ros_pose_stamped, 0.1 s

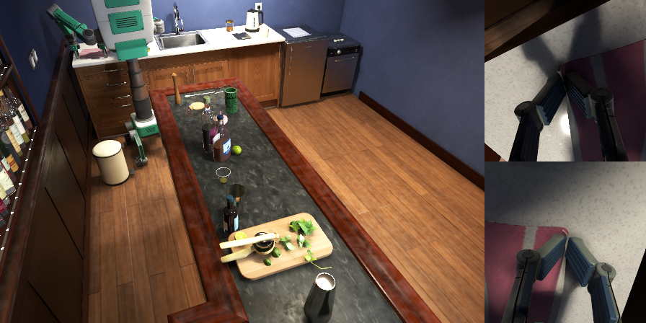R 417 168 921, 2 -1 -100, -93 37 -2, 4. L 514 410 921, 2 0 -100, 93 -37 2, 3. Base. Camera -2947 513 2069, 69 -38 -62, -49 -87 -1
right_pose: {position: {x: 0.4166, y: 0.1676, z: 0.9209}, orientation: {x: -0.561, y: 0.828, z: -0.008, w: 0.005}}
right_gripper: {position: 0.0036}
left_pose: {position: {x: 0.5136, y: 0.4103, z: 0.9212}, orientation: {x: 0.828, y: 0.561, z: 0.008, w: 0.008}}
left_gripper: {position: 0.0033}
base: {forward: 0.0000, left: 0.0000, turn_left: 0.000}

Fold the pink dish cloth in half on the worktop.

right_pose: {position: {x: 0.4210, y: 0.1657, z: 0.9172}, orientation: {x: -0.561, y: 0.828, z: -0.008, w: 0.005}}
right_gripper: {position: 0.0000}
left_pose: {position: {x: 0.5162, y: 0.4091, z: 0.9173}, orientation: {x: 0.828, y: 0.561, z: 0.006, w: 0.007}}
left_gripper: {position: 0.0017}
base: {forward: 0.0000, left: -0.0001, turn_left: 0.000}
